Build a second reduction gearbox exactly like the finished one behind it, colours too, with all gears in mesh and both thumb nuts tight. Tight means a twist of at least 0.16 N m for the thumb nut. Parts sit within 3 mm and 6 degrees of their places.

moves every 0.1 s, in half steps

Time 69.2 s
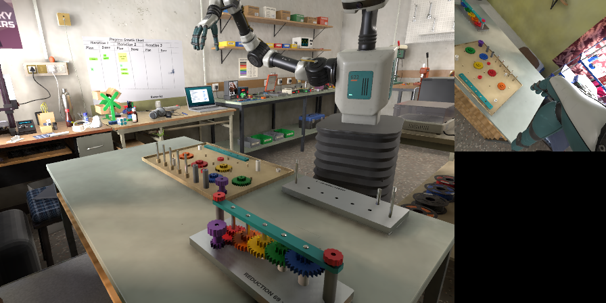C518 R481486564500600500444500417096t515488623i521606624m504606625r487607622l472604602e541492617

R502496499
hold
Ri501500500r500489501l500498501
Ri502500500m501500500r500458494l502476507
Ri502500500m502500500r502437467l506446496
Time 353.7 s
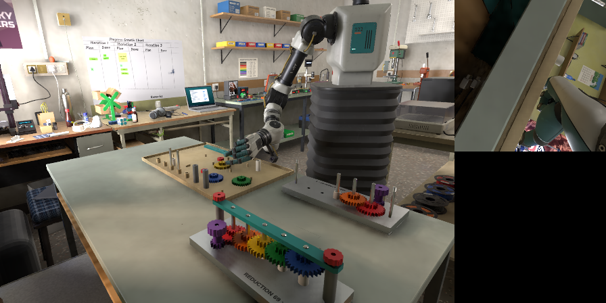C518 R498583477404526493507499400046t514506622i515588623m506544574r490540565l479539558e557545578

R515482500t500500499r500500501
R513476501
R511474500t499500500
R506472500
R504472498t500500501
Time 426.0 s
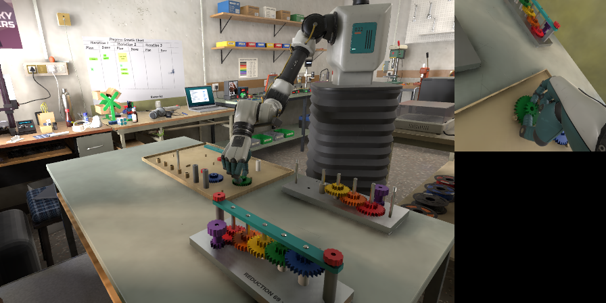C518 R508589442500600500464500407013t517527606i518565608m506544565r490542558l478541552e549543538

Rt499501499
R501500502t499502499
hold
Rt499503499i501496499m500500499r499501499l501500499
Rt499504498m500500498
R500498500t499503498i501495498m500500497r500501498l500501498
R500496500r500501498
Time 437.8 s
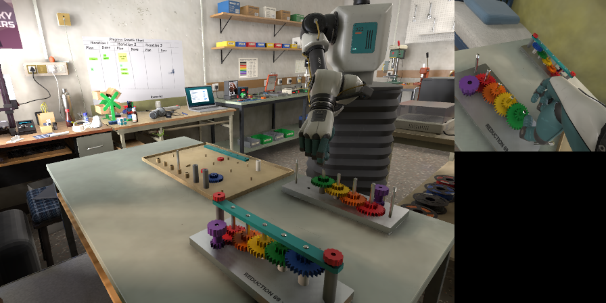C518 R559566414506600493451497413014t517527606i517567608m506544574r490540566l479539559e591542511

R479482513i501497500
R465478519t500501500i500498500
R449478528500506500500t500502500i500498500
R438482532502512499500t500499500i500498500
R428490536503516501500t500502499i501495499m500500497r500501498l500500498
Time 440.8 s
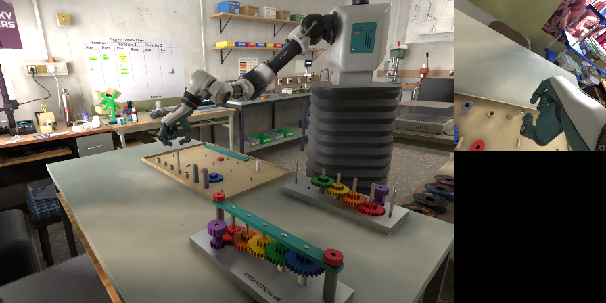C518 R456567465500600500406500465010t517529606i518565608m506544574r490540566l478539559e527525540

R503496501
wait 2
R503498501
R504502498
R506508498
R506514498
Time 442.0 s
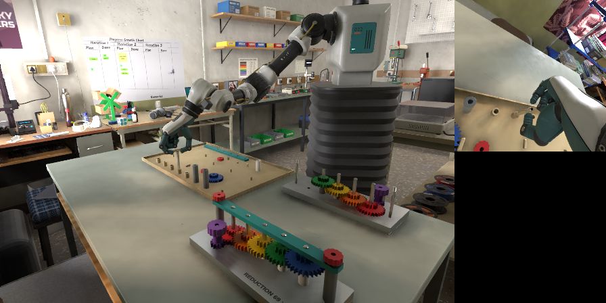C518 R457574464500600500406500465010t518529606i518565608m506544574r490540566l478539559e529527538

R504504500
R504500500
hold
hold
hold
Rt500505500i501495500
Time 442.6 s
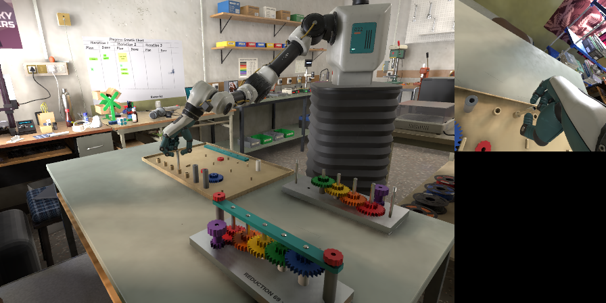C518 R457576464500600500406500465010t518529606i518565608m506544574r490540566l478539559e530527538

hold
Ri500495500
Rt500502500i500495500
Ri500495500
Rt500497500i501495500
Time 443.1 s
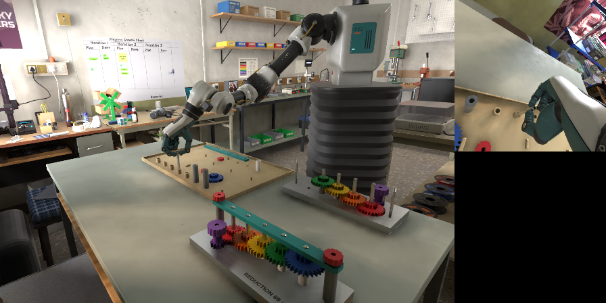C518 R457576464500600500406500465000t517535607i518556608m506544574r490540566l478539559e530527538

Rt500496500i501495500
Rt500500499i500499499
Rt500504498i500498498m500500498r500500499l501500499
Rt500506498i500498498m500500497r500500497l501500497
Rt500504499m500500497
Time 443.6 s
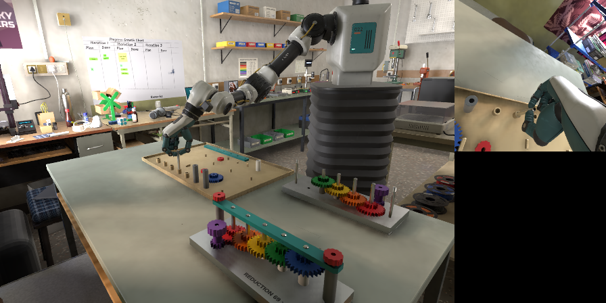C518 R457576464500600500406500465000t517535606i519554608m507544572r490540564l479539557e530527538

Rm500500497r500500497
Ri501497498m500500497r500500497l500500498
Rm500500497l500500498
Rm500500497r500500497l500501498
Ri500496498m500500497r500501498l500501498
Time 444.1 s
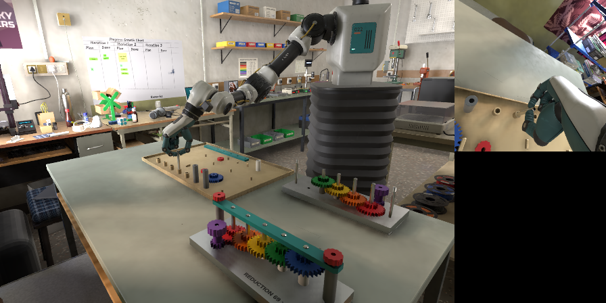C518 R457576464500600500406500465000t517535606i519554608m507544567r490540560l479540554e530527538

Rm500500497r500501498
Rt501504499l500501499
Rr500501498l500501499
hold
hold
hold
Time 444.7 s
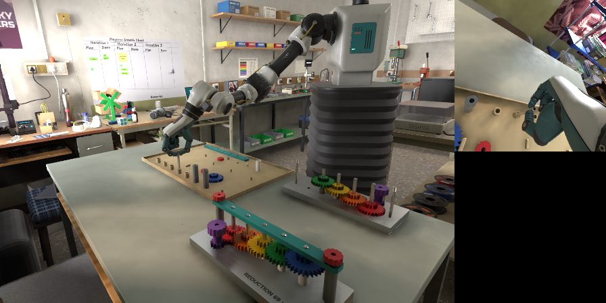C518 R457576464500600500406500465000t518535606i519554608m507544565r490542558l478541552e530527538

R501494502
R501492502
R501488502
R504486500
R505484502
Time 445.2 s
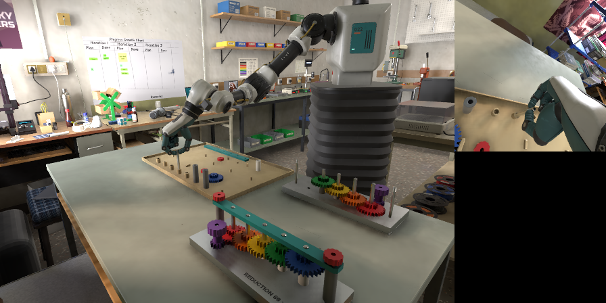C518 R457574464500600500406500465000t518535606i519554608m507544565r490542558l478541552e529527538

R504480500
R502476499
R502466499
R503454501
R503446501
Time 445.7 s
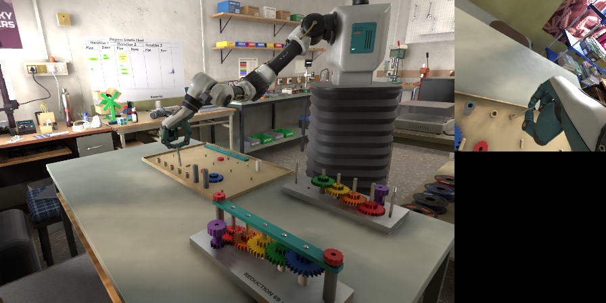C518 R457568464500600500406500465000t518535606i519554608m507544565r490542558l478541552e527525539

R503442503
R511438500500496500500
R524434496500490500500
R543444489500486500500
R558456483500486500500
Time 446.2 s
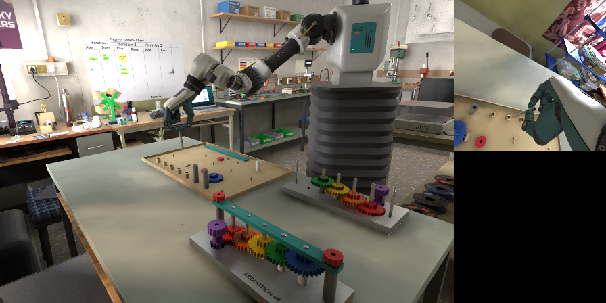C518 R461553463499600500409499459000t518535606i519554608m507544565r490542557l478541552e523521543

R567476474500486500500
R570492469501486502500
R572500466501484502500
R574498463500486500500
R574498463500486500500t500503498i501495497m500501499
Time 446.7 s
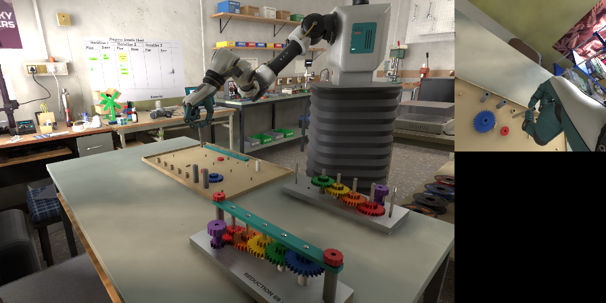C518 R478551455498600500415499448000t518535606i519554608m507544565r490542557l478541552e529527540

R572498464500486500500
R569496467500484500500
R566496471500486500500
R571496473498486501500
R574498476499486503500
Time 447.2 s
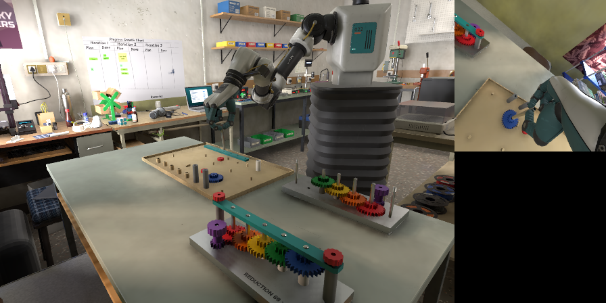C518 R496551446498600499422498438000t518535606i519554608m507545564r490542557l478541552e540535533

R574498474501486502500
R568496472500486500500
R568496470500486500500
R568498472501486502500
R571498473501486502500
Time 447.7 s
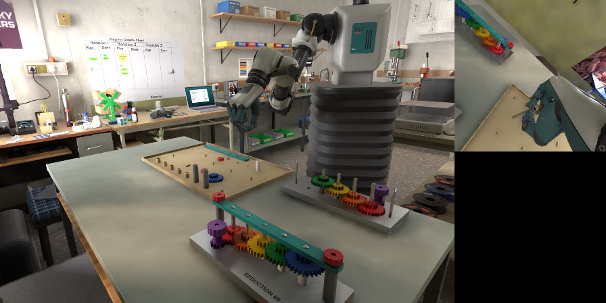C518 R513551439497600499430497428000t518535606i519554608m507545564r490542557l478541552e554541525

R573496472498486501500
R575494471498484501500
R573494472500484500500
R571494468501486502500
R569494467501486502500
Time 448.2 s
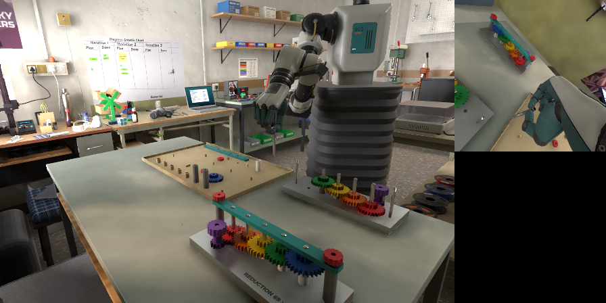C518 R531551431496600499440497420000t518535606i519554608m507545564r490542557l478541552e570543517

R570496471498488501500
R571498473498488501500
R569502474
R565506473
R548522480
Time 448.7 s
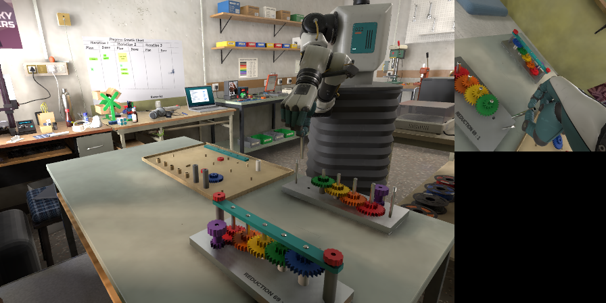C518 R548552423495600498447496416000t518535606i519554608m507545564r490542557l478541552e587542511

R532536489
R514540497
R504532500
R503522501
R503510501
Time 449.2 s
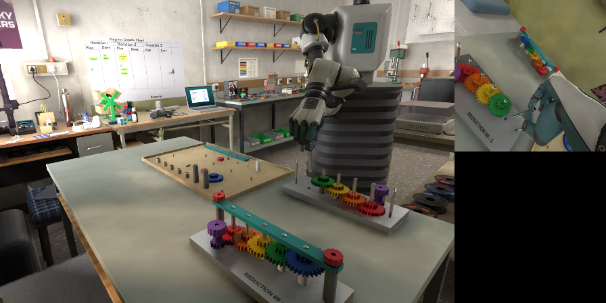C518 R552561421495600498446496416000t518535606i519554608m507545564r490542557l478541552e590543513

R504502500
R503498501
hold
hold
R503498501
R502500499
